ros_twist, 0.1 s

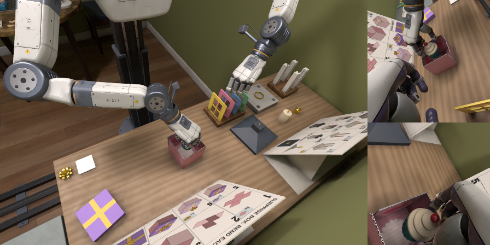R 527 -21 105, 4 0 -100, 77 64 3, 30, tips 15 15 124, 15 75 126, 7 45 63, -10 42 56, -22 41 51. L 471 206 220, 0 0 -100, -26 97 0, 15, tips 17 -25 106, 17 -68 108, 6 -44 74, -10 -40 66, -22 -39 60. Camera 796 -249 687, -48 36 -80, 50 86 8

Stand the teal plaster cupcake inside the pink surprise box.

right_twist: {linear: {x: -0.005, y: 0.001, z: -0.098}, angular: {x: -0.02, y: -0.05, z: 0.01}}
right_gripper: {position: 0.014}
right_thumb: {thumb_x: 0.000, thumb_y: 0.000, thumb_z: 0.000}
right_index: {index_x: 0.000, index_y: 0.000, index_z: 0.000}
right_middle: {middle_x: 0.000, middle_y: 0.000, middle_z: 0.000}
right_ring: {ring_x: 0.000, ring_y: 0.000, ring_z: 0.000}
right_little: {little_x: 0.000, little_y: 0.000, little_z: 0.000}
left_twist: {linear: {x: 0.000, y: 0.000, z: 0.000}, angular: {x: 0.00, y: 0.00, z: 0.00}}
left_gripper: {position: 0.016}
left_thumb: {thumb_x: 0.000, thumb_y: 0.000, thumb_z: 0.000}
left_index: {index_x: 0.000, index_y: 0.000, index_z: 0.000}
left_middle: {middle_x: 0.000, middle_y: 0.000, middle_z: 0.000}
left_ring: {ring_x: 0.000, ring_y: 0.000, ring_z: 0.000}
left_little: {little_x: 0.000, little_y: 0.000, little_z: 0.000}
